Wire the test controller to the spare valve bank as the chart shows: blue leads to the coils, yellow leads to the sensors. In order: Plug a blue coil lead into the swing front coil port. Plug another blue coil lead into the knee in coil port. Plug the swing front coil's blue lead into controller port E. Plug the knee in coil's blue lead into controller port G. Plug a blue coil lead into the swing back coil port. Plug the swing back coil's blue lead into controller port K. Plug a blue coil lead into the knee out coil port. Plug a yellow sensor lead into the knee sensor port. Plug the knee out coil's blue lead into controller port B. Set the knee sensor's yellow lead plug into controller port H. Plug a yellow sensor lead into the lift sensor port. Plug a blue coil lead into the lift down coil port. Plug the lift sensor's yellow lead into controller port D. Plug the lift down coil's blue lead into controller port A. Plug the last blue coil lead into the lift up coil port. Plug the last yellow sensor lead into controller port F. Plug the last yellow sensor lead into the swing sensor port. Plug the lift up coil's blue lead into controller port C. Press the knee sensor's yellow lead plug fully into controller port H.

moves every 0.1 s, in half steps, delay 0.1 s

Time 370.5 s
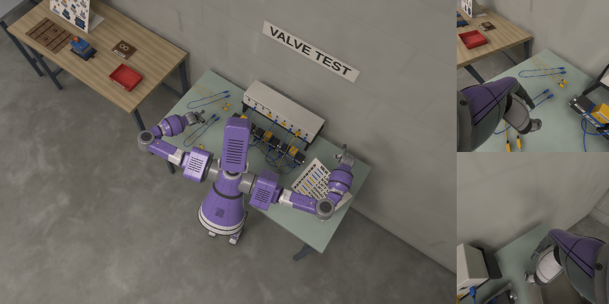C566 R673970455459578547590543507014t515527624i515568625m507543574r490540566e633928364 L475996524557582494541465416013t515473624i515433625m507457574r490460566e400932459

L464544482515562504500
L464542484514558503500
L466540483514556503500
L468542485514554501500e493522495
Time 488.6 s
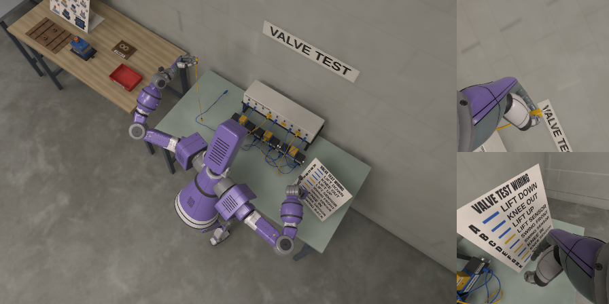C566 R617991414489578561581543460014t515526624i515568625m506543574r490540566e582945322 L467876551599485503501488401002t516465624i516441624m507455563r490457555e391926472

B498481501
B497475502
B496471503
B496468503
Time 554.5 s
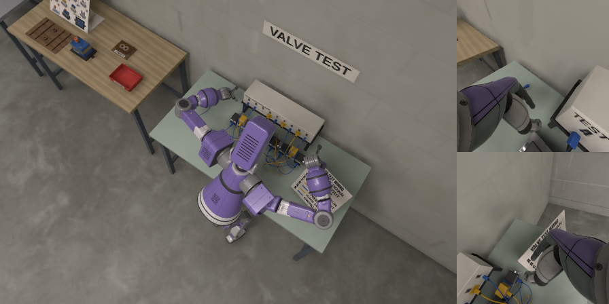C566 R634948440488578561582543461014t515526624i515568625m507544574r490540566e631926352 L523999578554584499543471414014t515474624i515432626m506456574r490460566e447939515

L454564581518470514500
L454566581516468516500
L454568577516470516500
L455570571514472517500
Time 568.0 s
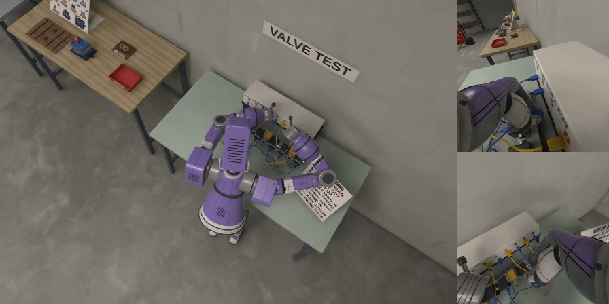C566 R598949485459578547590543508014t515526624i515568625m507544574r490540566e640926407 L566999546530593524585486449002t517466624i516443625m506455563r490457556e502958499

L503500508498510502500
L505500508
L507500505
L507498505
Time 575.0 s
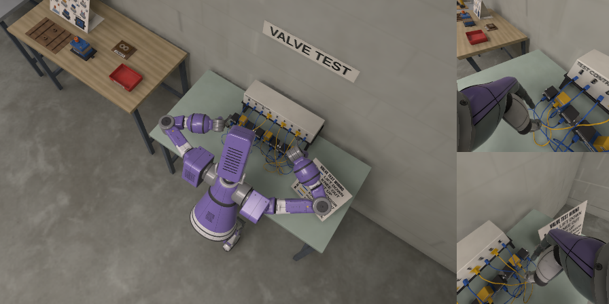C566 R609953457476580555590540481014t515526624i515568625m507544574r490540566e630927372 L514985513558582505554466423014t515474624i515433626m507457574r490460566e426945491

R524580596493522487500
R522582592491522487500e483516606
R519580586491522487500e475518603
R521580586491522487500e467526604
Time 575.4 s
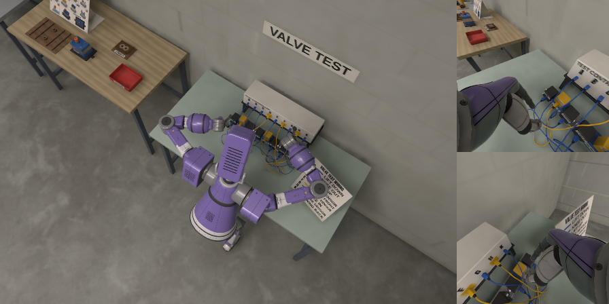C566 R614969476491585552589530465014t515526624i515568625m507544574r490540566e628930393 L514985513557582505554466423014t515474624i515433626m507457574r490460566e426945491

R523580588491520487500e460530599
R526582592491520489500e448534602
R526578590493518491500e442536597
R524570572493514493500
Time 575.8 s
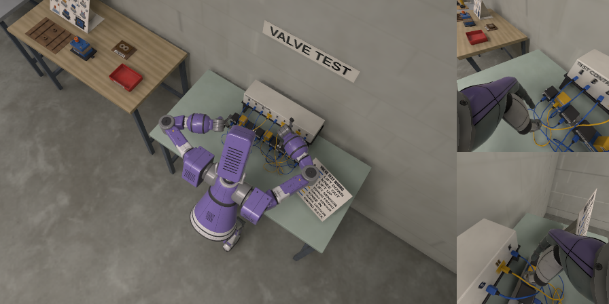C566 R619986494506589546585520451014t515526624i515568625m507544574r490540566e619936415 L514985513557582505554466423014t515474624i515433626m507457574r490460566e426945491

R521560550495510492500
R517540530
R512524519500504498500
R507510509
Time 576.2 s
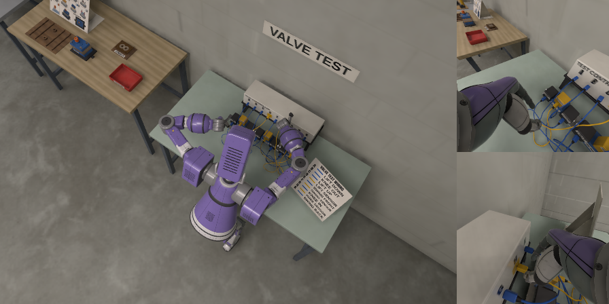C566 R624999506513590541581514444014t515526624i515568625m507544574r490540566e609943428 L514985513558582505554466423014t515474624i515433626m507457574r490460566e426945491

R502504504502500500500
hold
hold
R504508504
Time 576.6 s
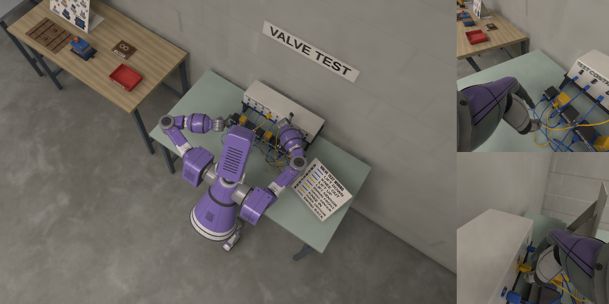C566 R625999507513590541581514443014t515526624i515568625m507544574r490540566e608944429 L514985513558582505554466423014t515474624i515433626m507457574r490460566e426945491

R507516509
R505524508
R500526504
R498520502
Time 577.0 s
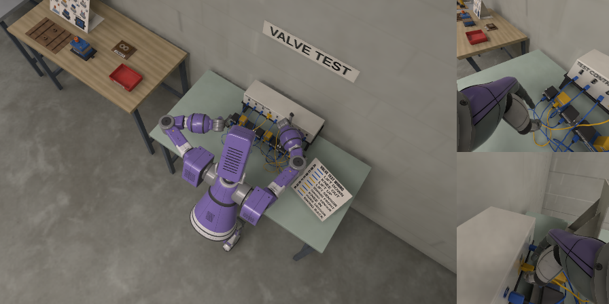C566 R626999508513590541581514443014t515526624i515568625m507544574r490540566e607945430 L514985513558582505554466423014t515474624i515433626m507457574r490460566e426945491

R498510502
hold
R500502500
Rt500502500i500497500
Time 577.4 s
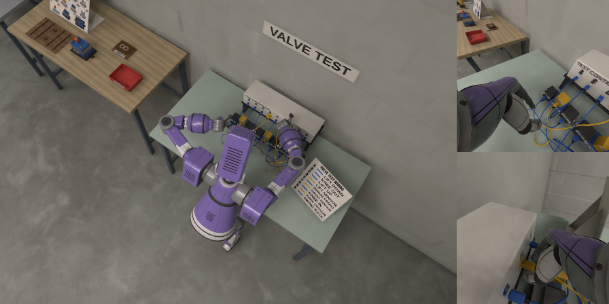C566 R625999508513590542581514443014t515526624i515568625m507544574r490540566e606947430 L514985513558582505554466423014t515474624i515433626m507457574r490460566e426945491

Rt500504500i500495500
Rt500504500i500495500
Rt500504500i501495500
Rt500504500i501495500
Rt500504500i501495500
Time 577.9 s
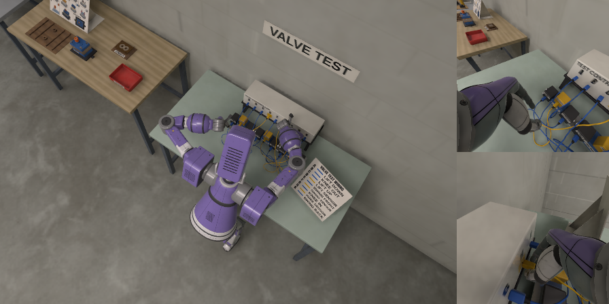C566 R625999508513590542581514443007t515531624i516562626m507544574r490540566e606947430 L514985513558582505554466423014t515474624i515433626m507457574r490460566e426945491

Rt500504500i500495500
Rt500504500i499500500
Rt500505499i501493498
Rt501516494i503482493m500500498r500500497
Rt503525489i506472487m500500497
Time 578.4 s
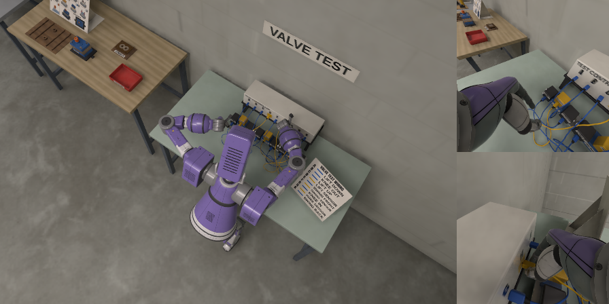C566 R625999508513590542581514443003t515534625i515560626m507544574r490540566e607947430 L514985513558582505554466423014t515474624i515433626m507457574r490460566e426945491

Rt503527487i506471485m500500497r500500497
Rt503528488i506471486m500500497r500500497
R500498502m500500497r500500497
R500498504m500500497r500500497
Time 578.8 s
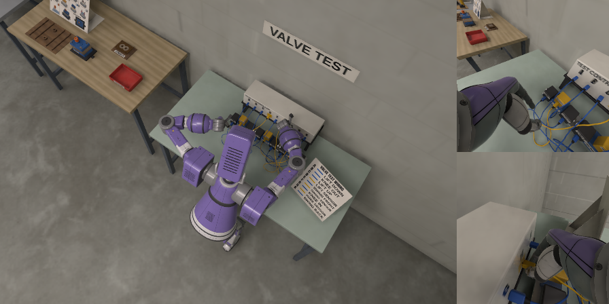C566 R625999508513590542581514443001t515535624i516558625m507544571r490540562e606947430 L514985513558582505554466423014t515474624i515433626m507457574r490460566e426945491

R501498506m500500497r500500497
R501498508
R503498510i506470485m500500497r500501497
R503498510500500500500
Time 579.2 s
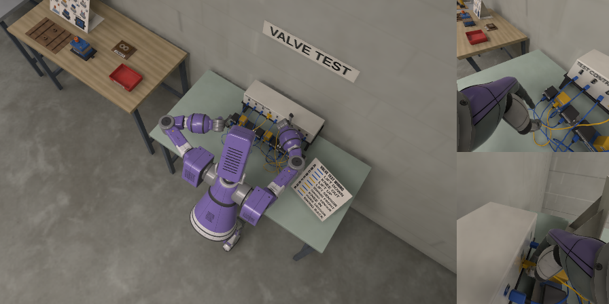C566 R625999509513590541581514443000t515536624i516559626m507544567r490540559e606947431 L514985513558582505554466423014t515474624i515433626m507457574r490460566e426945491

R503498510t504526488m500500497
R503500512r500501499
hold
Rm500501498r499502499
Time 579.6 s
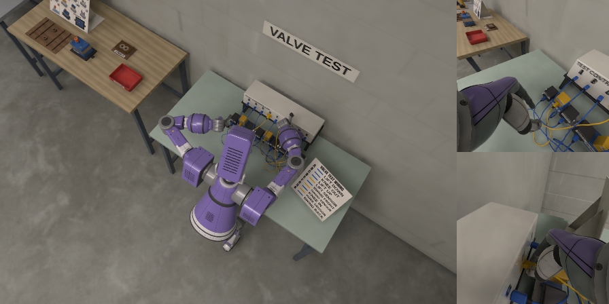C566 R626999509513590541580514442000t514536624i516559626m507544564r490542556e605947431 L514985513558582505554466423014t515474624i515433626m507457574r490460566e426945491

R501498508
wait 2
R498500504
R498500502t504520492i505477490
R498500500t501507498i501492498
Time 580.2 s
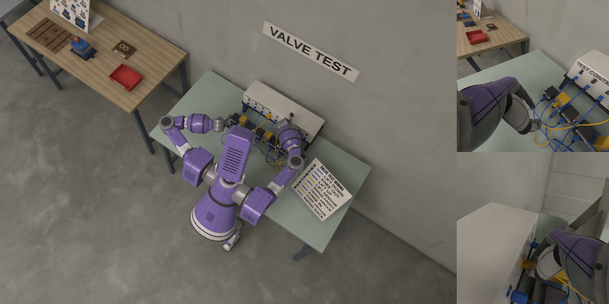C566 R626999509513590541580514442001t514536623i516559626m507545562r489543555e605947431 L514985513558582505554466423014t515474624i515433626m507457574r490460566e426945491

Rt499500500i500501500
R500496498t499499500i500501500
R497492494t499498500i500501500
R490482483t500498499i500501499
